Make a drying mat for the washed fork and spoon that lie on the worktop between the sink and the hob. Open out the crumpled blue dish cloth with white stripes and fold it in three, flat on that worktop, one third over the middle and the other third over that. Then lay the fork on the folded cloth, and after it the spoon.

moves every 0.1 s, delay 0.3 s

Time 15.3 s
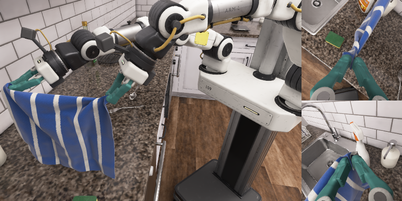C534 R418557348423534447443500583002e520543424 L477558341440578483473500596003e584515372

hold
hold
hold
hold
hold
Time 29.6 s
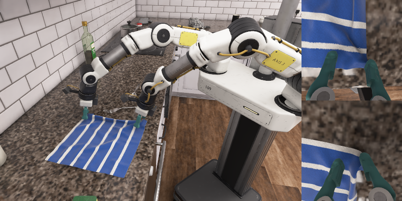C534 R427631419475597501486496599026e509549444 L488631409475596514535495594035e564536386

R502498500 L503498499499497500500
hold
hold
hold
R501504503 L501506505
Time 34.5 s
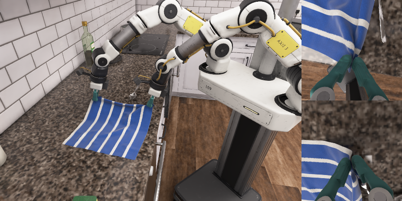C534 R437620435474597500499500600002e516530453 L498620424471595506520500598002e574524399

hold
hold
hold
hold
hold
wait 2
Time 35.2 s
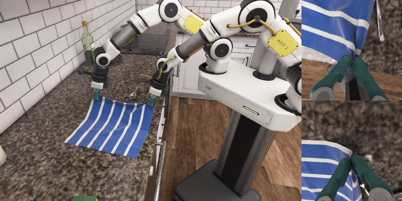C534 R437620435474597500499499600002e516530454 L499620424471596506520500598002e574524400

hold
hold
hold
hold
hold
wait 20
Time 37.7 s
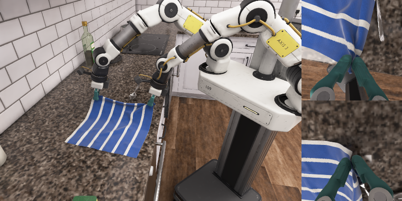C534 R437620435474597500499499600002e516530454 L499620424471596506520500598002e574524400

hold
hold
hold
hold
hold
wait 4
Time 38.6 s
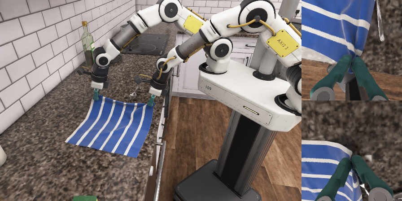C534 R437620435474597500499499600002e516530454 L499620424471596506520500598002e574524400

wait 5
R501500497 L500500495
R499503493 L498501489
R497506488 L495503479
R495509484 L493505472
R494510480 L492507468
R494510479 L492509468
R494510479 L493512470
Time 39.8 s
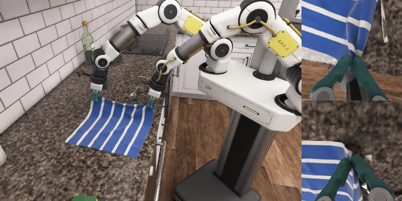C534 R436621433474597500499499600002e515532452 L498621421471596506520500598002e573524398

R495512480 L494515473
R496514483 L495517478
R497515487 L496518483
R498512491 L498515489
R500508495 L500511494
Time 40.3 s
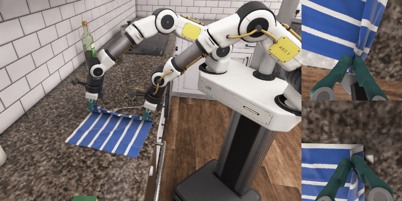C534 R433627424475597501499499600002e512540447 L494626406471596506520500598002e569528390

R501503498 L501505497
R502501499
hold
L501499500
hold
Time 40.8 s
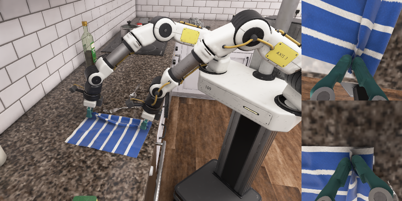C534 R432633420474597500499499600002e510545444 L492633401471596506520500598002e566532388

hold
hold
R502498500500500500528 L502499500500500500528
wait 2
R501499500
hold
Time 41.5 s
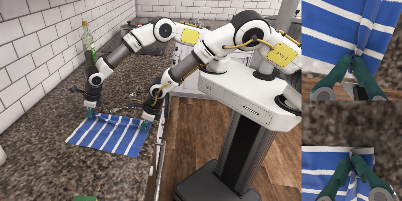C534 R432633420474597500499499600002e510545444 L492633401471596506520500598002e566532388

hold
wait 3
R502494500500500500470 L501495500500500500470
R502491500500501500500 L501491501
R505488504498503500500 L498487507498501501500
R509489508496505501500 L496489513497502501500
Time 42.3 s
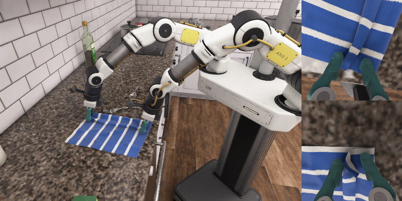C534 R432633420474597500499499600030e510545444 L492633401471596506520500598030e566532388

R511496512495507501500 L494497518495502501500
R512506512495508500500 L494506519495502501500
R508514508496506500500 L496513514
R504516504 L499515506
R502512500 L501513500
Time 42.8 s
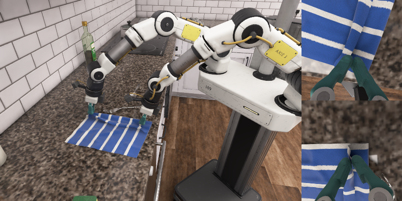C534 R434629422473596498505504600000e512540447 L490629405471596503522504598000e567532391

R502507499 L502507499
L502503500
hold
hold
hold
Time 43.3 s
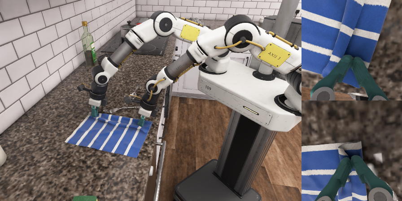C534 R435636424473596496510507599000e511541448 L489636409470595501523506597000e564536395

R501500496500500500540 L500499496500500500540
R501500493500500500540 L499499493500500500540
R500500488500500500540 L498499488500500500540
R500500486500500500540 L498499486500500500540
R500500484500500500540 L498499485500500500540
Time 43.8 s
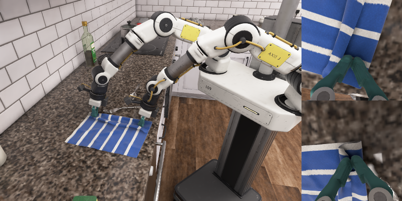C534 R435636424473596496510507599000e511541447 L489636408470595501523507597000e564537395

R500500485500500500540 L498501486500500500540
R499502489500500500533 L498501489500500500528
R500502492 L499501492
R500500496 L500500496
hold
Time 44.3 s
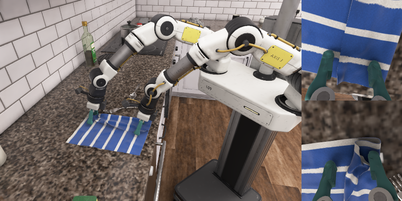C534 R435635417473596496510507599063e511543444 L487636402470595501523506597070e564537391

hold
hold
R502496499500500500460
R502491500500500500460
R502485500499502500460
R504482502499505500460
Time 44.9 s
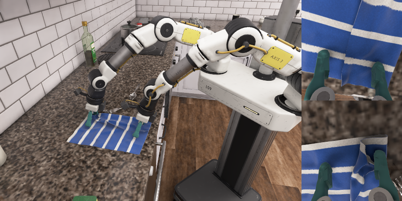C534 R435636416473596496510507599072e511545443 L487636400470595501523506597072e564537390

R508485504499511499460
R512491506500516499472
R513496506500520499500
R514499506500521498500
R515499507499522498500
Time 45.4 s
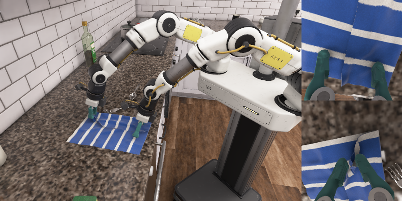C534 R436630417474596498519508598002e513540443 L487636400470595501523506597072e564537390

R515499507499522498500
R515498507499522499500
R514500507500521498500e503497495
R513504507500519498500
R510508505500516499500
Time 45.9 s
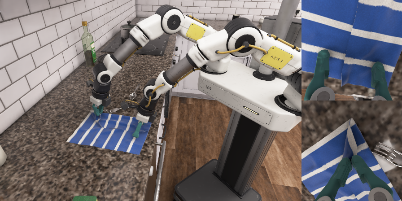C534 R442629420477597505552508585001e516535439 L487636400470595501523506597072e564537390

R508513503500510499500
R504515501
R502513500
R501508500
R502504500
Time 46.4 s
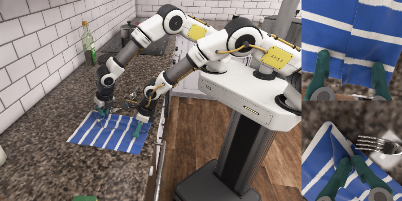C534 R447633422481598510572507569001e518535437 L487636400470595501523506597072e563537390

hold
hold
R498501497500500500540
R495501493500500500540
R491501490500500500540
R490501489500500500540
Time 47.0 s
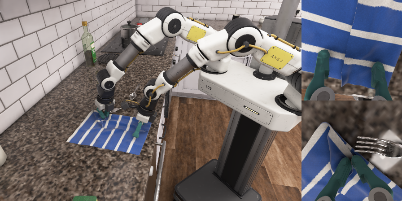C534 R447636422481598510572507569001e516537436 L487636400470595501523506597072e563537390

R491503490500500500540
R492504492500500500531
R494504494
R496503496
hold
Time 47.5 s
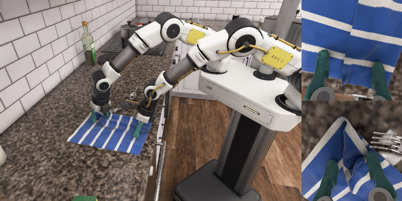C534 R442635418481598511572507569057e515542435 L487636400470595501523506597072e563537390

hold
hold
R501498499
R501492499
R501483499499498501500
R503476500500495500500
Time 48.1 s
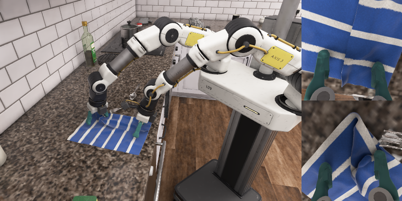C534 R441636417482598511573506569072e514545434 L487636400470595501523506597072e563537390

R506475502502490499500
R507479502503486498500
R506485502503486498500
R505490501502489498500
R504495501501494499500
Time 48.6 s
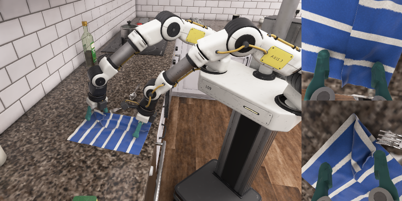C534 R441629417481598510568505573072e516539435 L487636400470595501523506597072e563537390

R502497500
hold
hold
hold
R503499500500504500460
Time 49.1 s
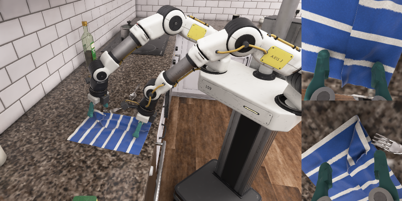C534 R443624417482598510556502583072e517536437 L487636400470595501523506597072e563537390

R504500501500508500460
R505500502500513500460
R505501502500517501460
R506501502500520501471
R506501502499521501500
R506501502499520501500
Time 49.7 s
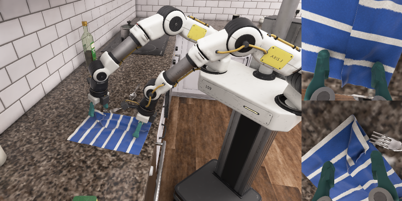C534 R443625418483598512564502577051e517536436 L487636400470595501523506597072e563537390

R506501502499520501500
R506501502500520501500
R506502502500519501500
R506505502500516501500
R505510502500513501500
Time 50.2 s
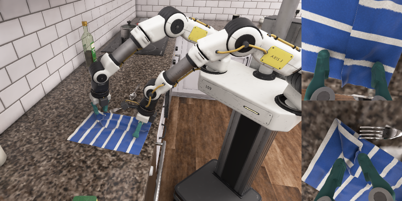C534 R445626419486598516585504553022e518537433 L487636400470595501523506597072e563537390

R503514501500508500500
R502517500
R502514500
R502509500
hold
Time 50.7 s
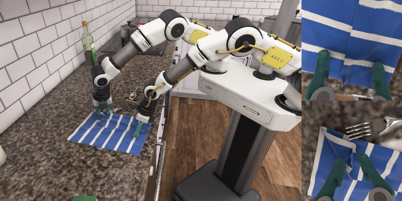C534 R447630420489598519595505530022e518539430 L487636400470595501523506597072e563537390

R501500500
hold
hold
hold
R502500499500500500478
R502501499
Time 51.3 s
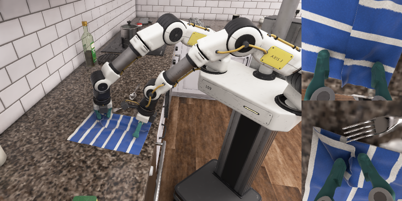C534 R447634420490598519595505529022e517542430 L487636400470595501523506597072e563537390

hold
R501500500
hold
hold
hold
hold
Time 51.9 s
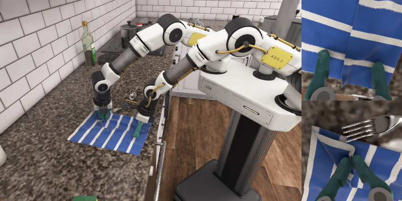C534 R447635420490598519595504529001e517542430 L487636400470595501523506597072e563537390

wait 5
R500495499500496501500
R497490498500491501500
R494486496501484500500
R491485495501478500500
R489486494501473500500
R487489494501472501500
R487492493502472501500
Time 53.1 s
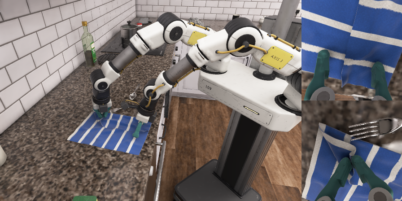C534 R446632419487598518592505539001e517541431 L487636400470595501523506597072e563537390

R488495493502471500500
R489498493501471500500e492507511
R489502493501470500500
R489505493501471500500
R489506492501471501500
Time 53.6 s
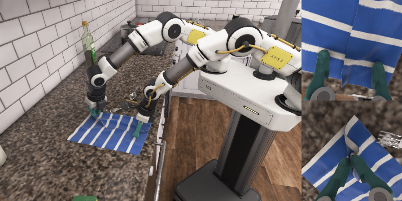C534 R440628416480597513566503575001e516541433 L487636400470595501523506597072e563537390

R491509492501472501500
R492510493501473501500
R494510495501478500500
R496507496500484500500
R499504497500491500500
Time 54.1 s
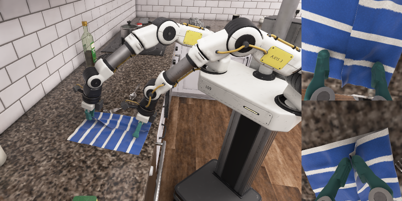C534 R434631412476597504523501597001e512546438 L487636400470595501523506597072e564537390

R501501499
hold
hold
hold
hold
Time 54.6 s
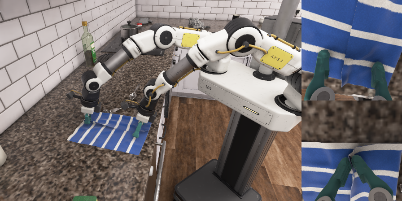C534 R432634411476597499499500600001e510551439 L487636400470595501523506597072e564537390

R501499499500500501500
hold
hold
hold
hold
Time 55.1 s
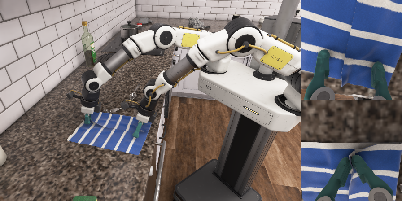C534 R432634411476597500499500600002e510550439 L487636400470595501523506597072e564537390

hold
hold
hold
hold
hold
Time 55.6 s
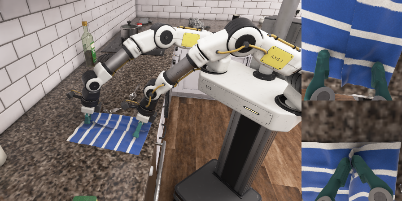C534 R432634411475597499499500600002e510550439 L487636400470595501523506597072e564537390

hold
hold
hold
R502498500500500500524
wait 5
R501499500
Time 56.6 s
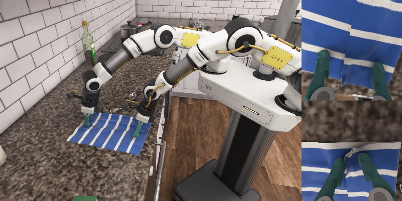C534 R432634411475597499499500600026e510550439 L487636400470595501523506597072e564537390

hold
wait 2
R500499496 L501497499499500500460
R499500491 L501493499499500500460
R497500484 L501486498499500501460
R496497479 L502481496
